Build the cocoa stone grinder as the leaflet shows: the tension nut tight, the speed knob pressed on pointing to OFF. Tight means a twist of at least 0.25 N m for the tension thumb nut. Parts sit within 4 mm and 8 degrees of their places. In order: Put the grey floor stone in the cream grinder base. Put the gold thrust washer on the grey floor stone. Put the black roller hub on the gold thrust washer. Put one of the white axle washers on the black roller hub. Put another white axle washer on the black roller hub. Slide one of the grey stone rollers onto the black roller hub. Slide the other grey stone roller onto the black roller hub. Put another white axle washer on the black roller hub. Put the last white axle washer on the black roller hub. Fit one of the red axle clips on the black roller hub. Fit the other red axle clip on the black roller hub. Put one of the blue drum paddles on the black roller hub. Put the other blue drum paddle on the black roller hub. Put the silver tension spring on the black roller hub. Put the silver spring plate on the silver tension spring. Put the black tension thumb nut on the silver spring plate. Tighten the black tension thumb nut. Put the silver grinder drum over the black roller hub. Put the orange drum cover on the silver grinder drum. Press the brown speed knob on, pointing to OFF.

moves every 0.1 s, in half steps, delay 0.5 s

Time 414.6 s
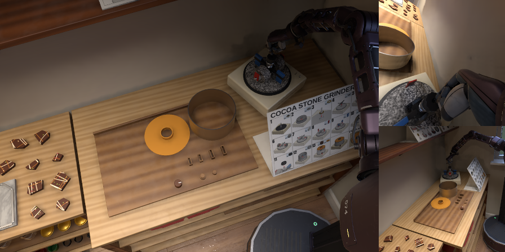C562 R567731453499600496410501543000t520539569i515541605m505537566r492534560l481533551e604647394

R486514506509500530500
R488520502506500526500
R492528500504500516500
R502526500
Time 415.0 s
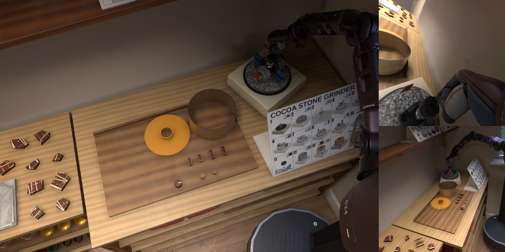C562 R565732454486599500411487543000t518537568i515540605m505536563r492534556l481533550e608650395

R516514504
R522502506502500500500
R524500504
R528500502
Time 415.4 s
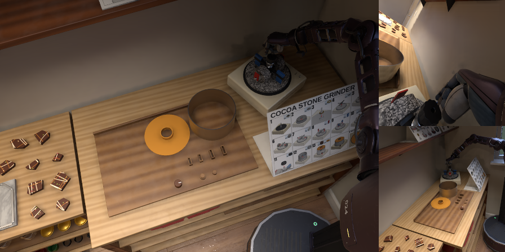C562 R562735456468594505415469542000t518537568i515540605m505536563r492534556l481533550e613659396

R536500497i500497499
R540500487i500495499
R534502475
R521500464i501494498
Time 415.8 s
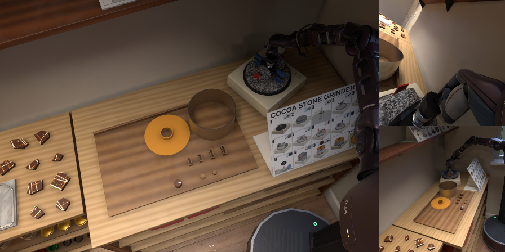C562 R564738457466594506415467541000t518537568i514542605m505536563r492534556l481533550e614663396

R507498454i501492498
R491498450i501493497
R475498458
R468498475i500499500
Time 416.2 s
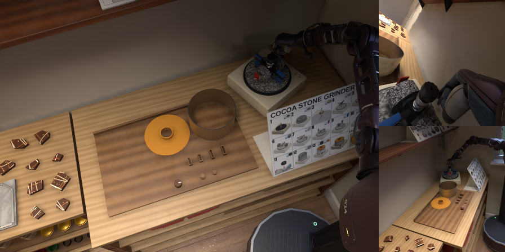C562 R571738457466594506415467542000t518537568i514545606m505536563r492534556l481533550e614662396

R464500491i500501501
R464500505
R464502519i499505502
R475502532i499507503
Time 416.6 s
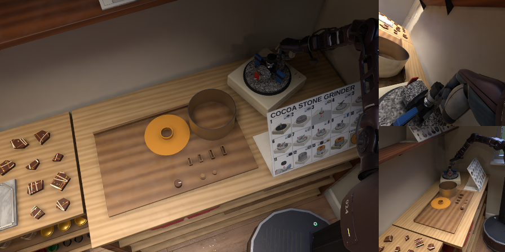C562 R573738450466594507415467541000t517537568i515537603m505536563r492534556l481533550e615656395

R489502544i498508503
R509502544
R527500536i499504501
R536498517
